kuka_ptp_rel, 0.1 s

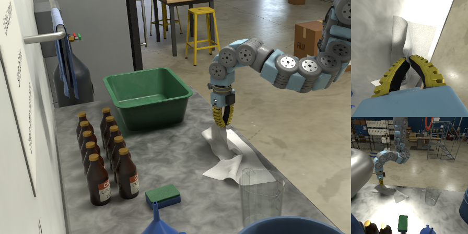R joints -34 5 -30 28 -67 -38 15, 410 332 74, 0 0 -100, -3 -100 0, 3. Torso joints 432. Base. Camera -554 1424 783, 68 -60 -42, -68 -73 -7

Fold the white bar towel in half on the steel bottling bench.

PTP_REL {A1 1.17, A2 -0.44, A3 -1.00, A4 0.25, A5 -1.58, A6 0.55, A7 -5.39}
GRIP(5.5)
